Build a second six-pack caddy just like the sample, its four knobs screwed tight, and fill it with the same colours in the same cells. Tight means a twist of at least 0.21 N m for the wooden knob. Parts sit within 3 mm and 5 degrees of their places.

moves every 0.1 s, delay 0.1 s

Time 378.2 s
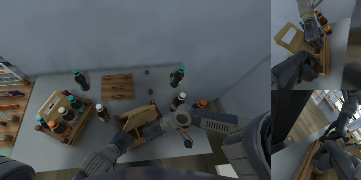C560 R518671283494599511409499458000t516538624i516555625m506544574r491540566l479539559e611596267 L489665271500600500441500419005t504468625i526441625m506456572r490459564l478459558e427605188 E494560

Lt495500499i505497500
Rt499499501i498511502 Lt495501499i504496500
R501507501t499498501 Lt500504500i499494500
Ri498512502 Lt508507500i492492500
Lt514507500i486492500
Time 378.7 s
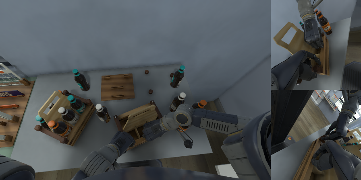C560 R518671283494599511409499459000t516539624i516556625m506544574r491540566l479539559e611596267 L489665271500600500441500419009t499470624i530437626m506456572r490459564l478459558e427605188 E494560

Rt498496502i498511503 Lt514505500i487495500
Rt498495502 Lt509500500i492501500
Rt498494502 Lt504493499i497508499
Lt502489498i500512498
Rt498494501i498511502 Lt499490498i501511498
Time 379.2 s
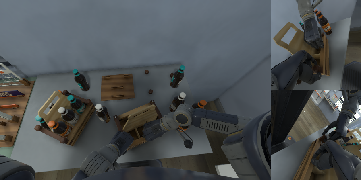C560 R518671283494599511409499459000t516539624i516557626m506544574r491540566l479539559e611596267 L489665271500600500441500419013t515472624i515433626m506456572r490459564l478459558e427605188 E494560

Rt497493501 Li502510498
R501507501 Lt497491498i503510498
Rt498493501 Lt496491498i504510497
Lt495490498i505510497
Lt495489498i505511497
Lt495488499i504511498
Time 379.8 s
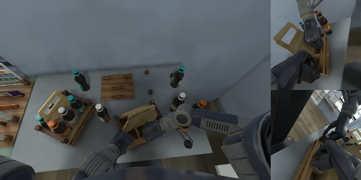C560 R517671283494599511409499459000t514536624i516558626m506544574r491540566l479539559e611596267 L489665271500600500441500419010t511471624i520436625m506456572r490459564l478459558e427605188 E494560

Rt500496501i498510502 Lt497487499i503511498
Lt498487498i501510498
Lt495496499i503501500
Rt501496501 Lt495499499i504498500
Lt495500499i505496500
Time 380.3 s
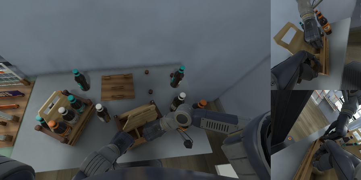C560 R518671283494599511409499459000t514535624i516558625m506544574r491540566l479539559e611596267 L489665271500600500441500419004t501467625i528442625m506456572r490459564l478459558e427605188 E494560

Rt501497501 Lt499503500i502495500
Lt505506500i495493500
Rt502497501 Lt512508500i488492500
Lt515506500i486494500
Lt511502500i490499500
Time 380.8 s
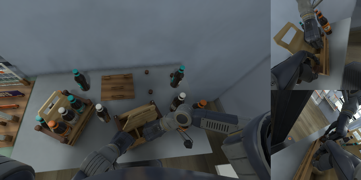C560 R517671283494599511409499458000t514535624i516558626m506544574r491540566l479539559e611596267 L489665271500600500441500419013t504472624i526433625m506456572r490459564l478459558e427605188 E494560

Lt506495499i495505499
Rt503498501 Lt502490499i499510499
Lt501489498i500511498
Ri498509502 Lt498491498i501510498
Li503509498
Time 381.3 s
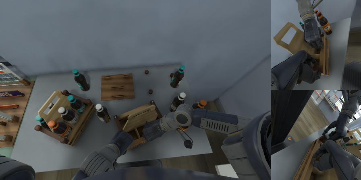C560 R517671283494599511409499458000t514536625i516558626m506544574r491540566l479539559e611596267 L489665271500600500441500419011t515471624i515434625m506456572r490459564l478459558e427605188 E494560

Rt504498501 Lt497491498i504510498
Lt496490498i505510498
Lt495489498i505510497
Lt495488498i504511497
R501507501t504498500 Lt496487499i503511498
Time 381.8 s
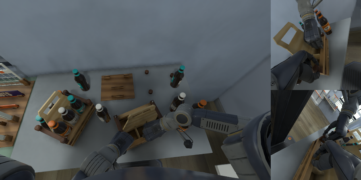C560 R518671283494599511409499458000t514536625i516559626m506544574r491540566l479539559e611596267 L489665271500600500441500419008t508470624i524438625m506456572r490459564l478459558e427605188 E494560

Lt497487498
Ri499507502 Li500509498
Lt495498499i504499500
Lt494500499i505497500
Rt502500500 Lt496501500i504495501
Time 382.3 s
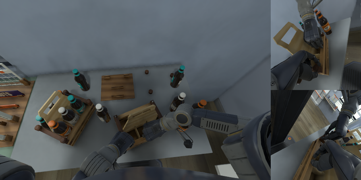C560 R517671283494599511409499458001t516535625i516558626m506544574r491540566l479539559e611596267 L489665271500600500441500419005t499468624i530441625m506456572r490459564l478459558e427605188 E494560

Ri499508501 Lt502505500i498493500
Lt510507500i491492500
Rt501500500 Lt515507500i486493500
Ri499506501 Lt513504500i488497500
Rt500501501 Lt508498499i493503499
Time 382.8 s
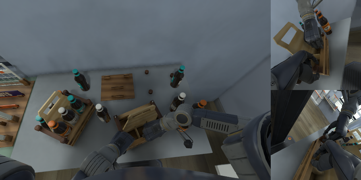C560 R517671283494599511409499458001t517535624i516559626m506544574r491540566l479539559e611596267 L489665271500600500441500419016t510474624i520431626m506456572r490459564l478459558e427605188 E494560

Lt503492499i498509499
Rt500501500 Lt501489498i500511498
Lt499491498i501510498
Rt499500500i499503500 Lt498491498i502510498
Rt499500500 Lt497491498i503510498
Lt496491499i504510498
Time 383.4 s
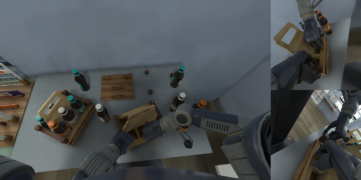C560 R518671283494599511409499459000t516537625i516560626m506544574r491540566l479539559e611596267 L489665271500600500441500419011t514471624i516435626m506456572r490459564l478459558e427605188 E494560

Ri500502501 Lt495490498i505510497
Ri500501501 Lt495488498i505511497
Rt498499500 Lt495488498i504511497
Ri500501500 Lt497487499i503511498
Ri500501500
